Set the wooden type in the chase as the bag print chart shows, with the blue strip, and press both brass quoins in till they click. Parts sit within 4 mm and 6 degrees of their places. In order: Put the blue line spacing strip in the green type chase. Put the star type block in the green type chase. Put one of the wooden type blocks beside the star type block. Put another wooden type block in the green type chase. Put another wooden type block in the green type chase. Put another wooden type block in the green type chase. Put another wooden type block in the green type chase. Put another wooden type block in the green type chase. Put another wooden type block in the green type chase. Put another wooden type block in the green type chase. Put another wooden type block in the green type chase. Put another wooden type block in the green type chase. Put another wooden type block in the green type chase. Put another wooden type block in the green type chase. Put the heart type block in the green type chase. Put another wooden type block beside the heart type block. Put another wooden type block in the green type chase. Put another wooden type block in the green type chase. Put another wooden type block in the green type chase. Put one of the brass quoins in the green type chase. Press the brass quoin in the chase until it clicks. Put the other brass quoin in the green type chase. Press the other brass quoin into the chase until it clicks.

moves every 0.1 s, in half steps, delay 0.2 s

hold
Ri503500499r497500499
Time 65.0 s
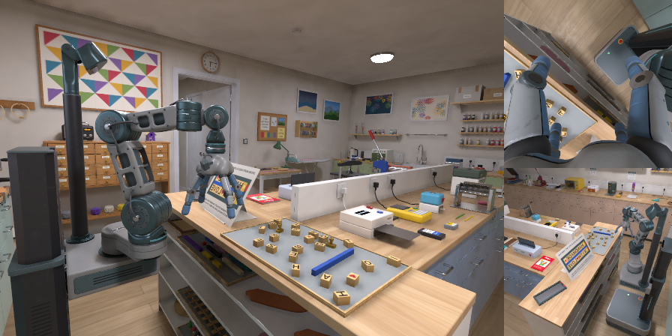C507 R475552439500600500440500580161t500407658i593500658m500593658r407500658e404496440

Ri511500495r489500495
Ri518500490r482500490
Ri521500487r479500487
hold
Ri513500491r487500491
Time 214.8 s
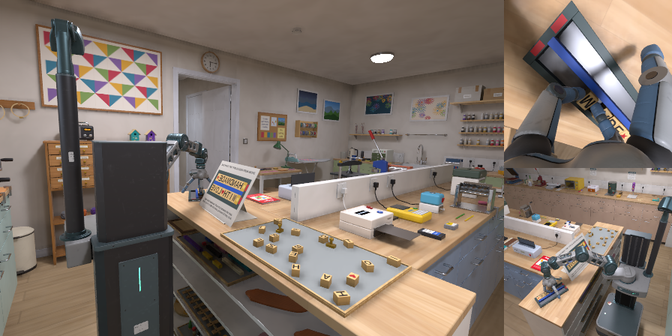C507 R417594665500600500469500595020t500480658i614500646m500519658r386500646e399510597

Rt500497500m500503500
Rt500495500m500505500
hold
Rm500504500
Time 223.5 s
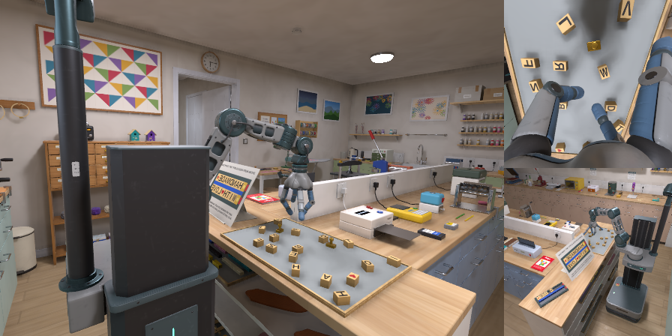C507 R550572493499600500599501489027t500477657i624500638m500523657r376500638e482488472

R575522485502562498500
R565520487501556496500
R553516489499546496500
R536510495500530498500
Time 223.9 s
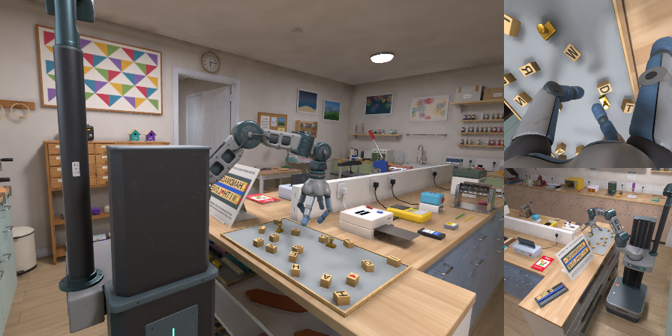C507 R566577489499600500584501446027t500477657i624500638m500523657r376500638e496498473

R522506498500518498500
R510502498
hold
R500500502502500500500
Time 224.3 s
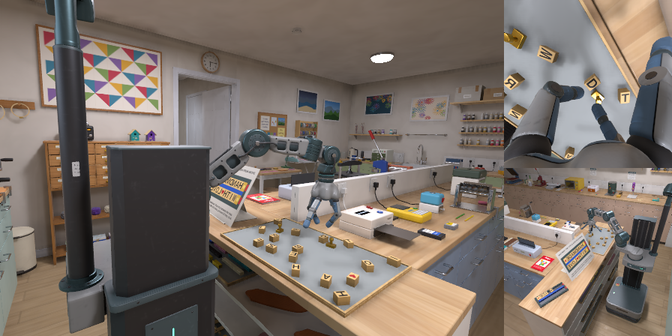C507 R573580488500600500572500430027t500477657i624500638m500523657r376500638e503505472

hold
hold
hold
R503510504498496500500
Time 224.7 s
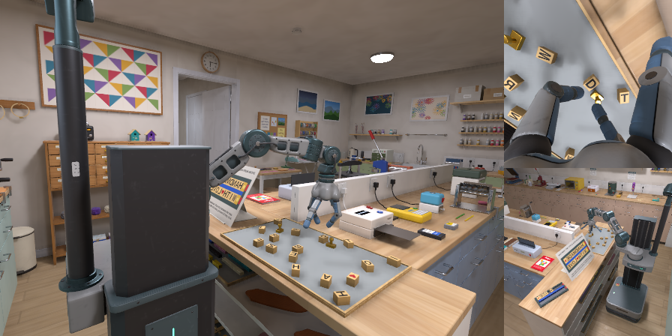C507 R573580488500600500571500430027t500477657i624500638m500523657r376500638e503505472

R506524509498492500500
R509540513500490500500
R508546511500490498500
R505544507
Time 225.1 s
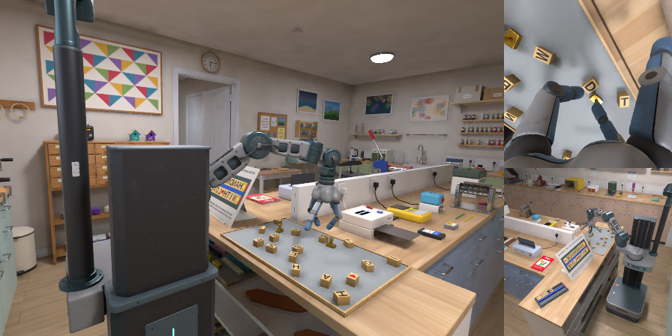C507 R574583489499600500574500433027t500477657i624500638m500523657r376500638e504506473

R503538505500496500500e510510498
R500530502
R502520498
R500512500
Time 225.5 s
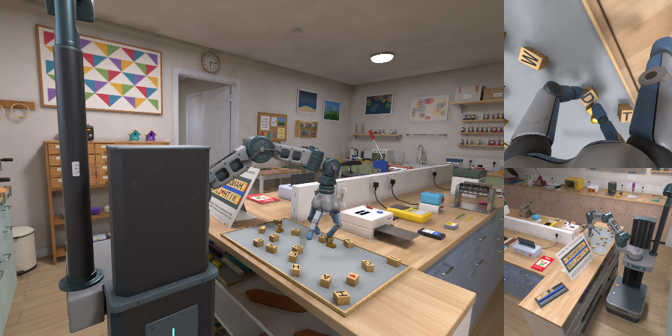C507 R575592491500600499577500436027t500477657i624500638m500523657r376500638e507510474

hold
hold
hold
Rt500504500m500496500
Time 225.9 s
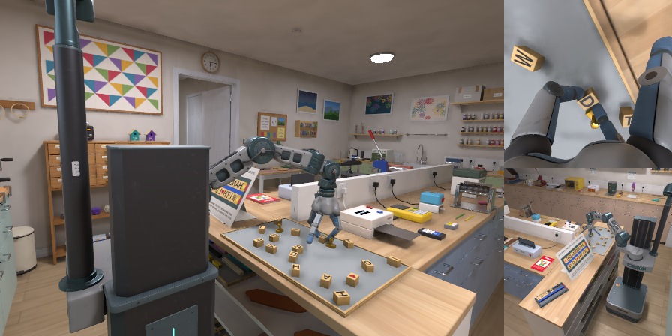C507 R575594491500600500577500436027t500477657i624500638m500523657r376500638e507511474

hold
Rt500504500m500496500
Rt500501500m500499500
Rt500502499i498500502m500497498r502500502
Rt500503499i496500503m500495498r503500503
Ri496500504r504500504
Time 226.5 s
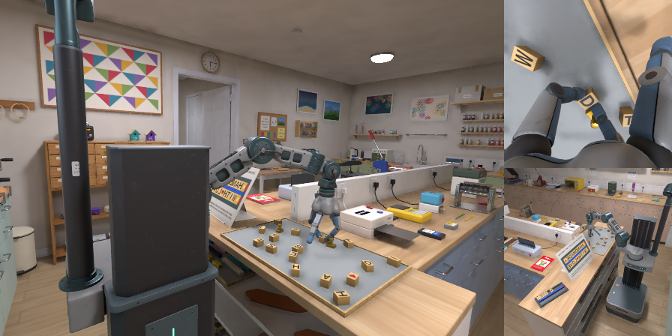C507 R575594491500600500577500436022t500480658i624500638m500521658r376500638e507511474

Ri496500503r505500504
Ri494500505r506500505
Ri496500503r506500505
Ri495500503
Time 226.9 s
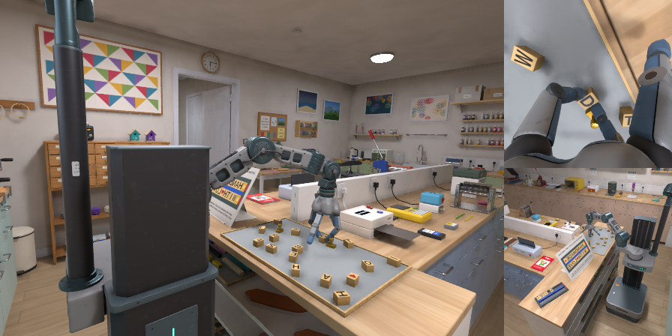C507 R575594491500600500577500436021t500480658i620500642m500520657r380500641e507511474

hold
hold
hold
hold
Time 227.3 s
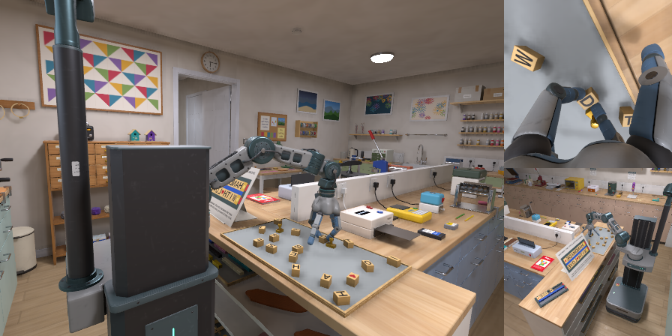C507 R575594491500600500577500436021t500480658i613500646m500520657r386500646e507511474

hold
R500486500
R500470500
R498448500502498498500
R494434499500496500500
R480442502500486500500
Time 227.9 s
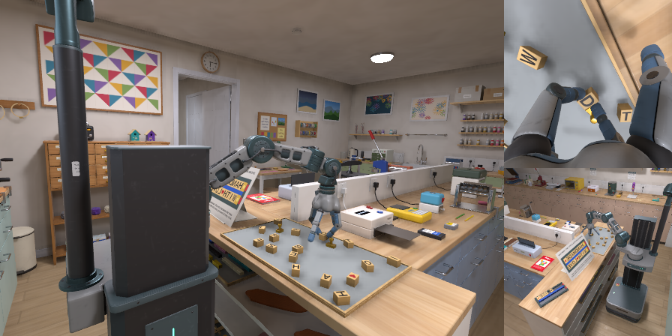C507 R575590491500600500577500436021t500480658i613500646m500520657r386500646e507510474

R465460507500472500500
R442470514500456500500
R423472515500442502500
R416474517498434502500
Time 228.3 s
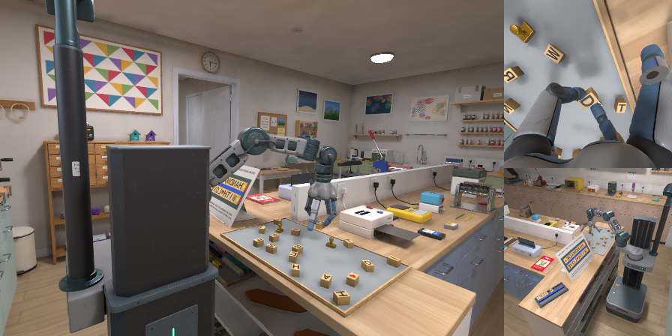C507 R570579492501600500586500448021t500480658i613500646m500520657r386500646e502503473

R414476519498432500500
R410476520500432500500e429454490
R408474518500432502500e429460483
R408474518498434502500e430468485
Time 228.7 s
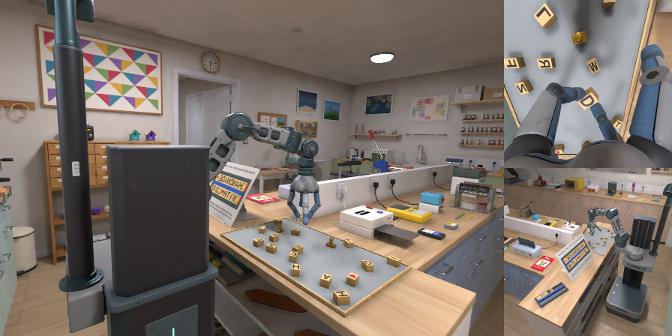C507 R552574496501600500600499494021t500480658i613500646m500520657r386500646e487491473

R407474523498434502500
R401472526498432502500
R399472526498432502500
R394472529498434502500
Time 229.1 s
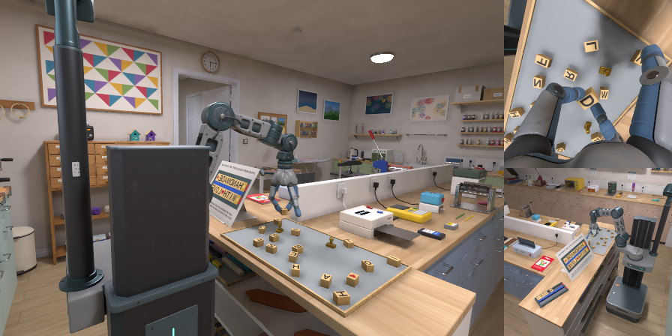C507 R532569500501600500591499542021t500480658i613500646m500520657r386500646e471484470

R389472534498434502500
R385470539500436502500
R386472541500440502500
R390474540498446502500
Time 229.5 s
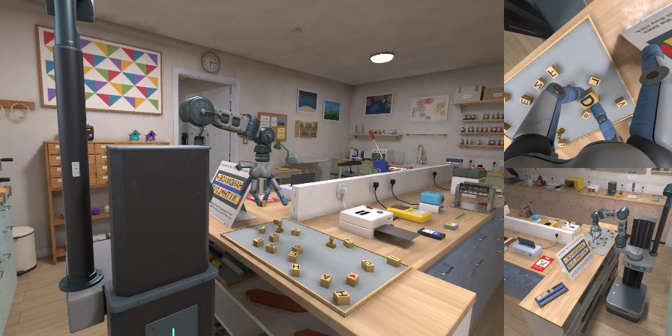C507 R510563506501600500561499580021t500480658i613500646m500520657r386500646e454481466

R397474537498452502500e464506474
R412478532498460502500
R432482526500468502500
R453488520500478502500
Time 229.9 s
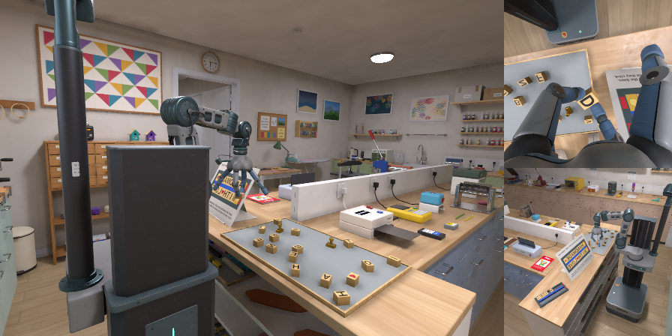C507 R488557514501600500527500596021t500480658i613500646m500520657r386500646e442481460

R470494512498486502500
R487496505
R496498503
hold
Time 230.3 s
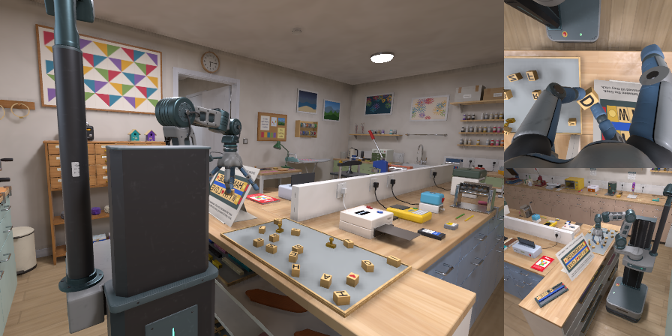C507 R478555518501600500512500599021t500480658i613500646m500520657r386500646e440482457

hold
B503500500
B511500500
B523500500
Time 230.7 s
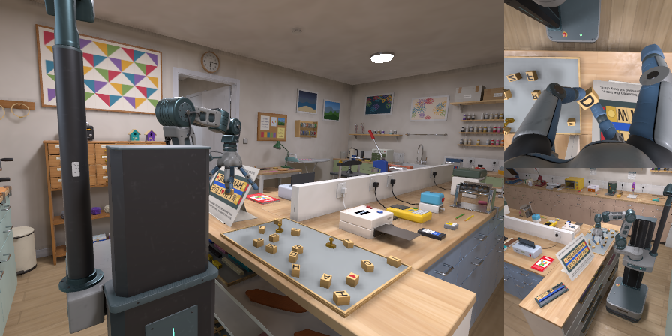C507 R478555518500600500512500599021t500480658i613500646m500520657r386500646e440482458

B535500500
B545500500
B553500500
B559500501
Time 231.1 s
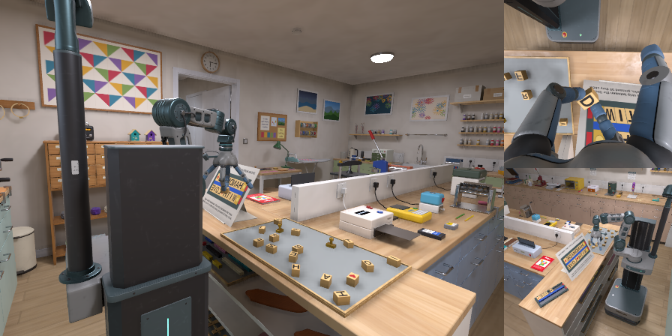C507 R471555527500600500512500599021t500480658i613500646m500520657r386500646e434482465

B562500501
B563500501
B561500500
B557500500
